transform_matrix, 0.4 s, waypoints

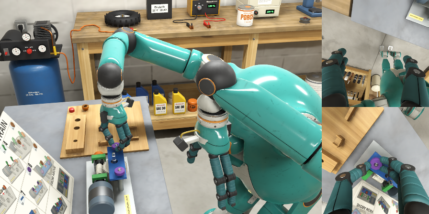R 489 -112 93, 0 0 -100, -49 87 0, 18, tips 0 -18 145, 12 18 146, -12 17 146. L 394 266 228, 0 0 -100, 0 -100 0, 126, tips 0 75 145, 12 -74 147, -12 -74 147. Base. Camera 716 741 742, -35 -79 -51, -91 41 -1
right matrix: -0.873 -0.487 0.001 0.489 -0.487 0.873 -0.004 -0.112 0.001 -0.005 -1.000 0.093; gripper: 0.018; thumb: 0.000 -0.018 0.145; index: 0.012 0.018 0.146; middle: -0.012 0.017 0.146
left matrix: 1.000 0.001 0.001 0.394 0.001 -1.000 0.000 0.266 0.001 0.000 -1.000 0.228; gripper: 0.126; thumb: 0.000 0.075 0.145; index: 0.012 -0.074 0.147; middle: -0.012 -0.074 0.147
base: 0.000 0.000 0.000

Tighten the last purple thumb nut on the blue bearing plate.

right matrix: -0.893 0.450 -0.004 0.489 0.450 0.893 -0.005 -0.109 0.001 -0.006 -1.000 0.092; gripper: 0.004; thumb: 0.000 0.003 0.136; index: 0.012 0.002 0.140; middle: -0.012 0.003 0.141
